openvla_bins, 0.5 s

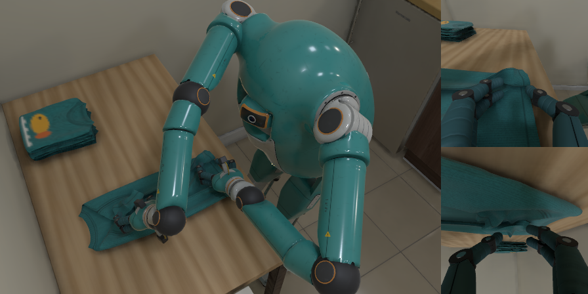R -244 176 1080, -56 6 83, -66 58 -48, 38, tips 0 -28 145, 12 27 147, -12 27 146. L -29 56 1207, -45 -34 82, 87 -37 32, 35, tips 0 27 145, 12 -26 147, -12 -25 146. Base. Camera 1793, 0 -64 -76

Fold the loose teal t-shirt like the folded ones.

121 114 116 88 164 122 82 128 127 128 128 129 128 128 129 128 131 129 112 78 149 109 72 128 128 128 128 128 128 128 128 128 128 128 128
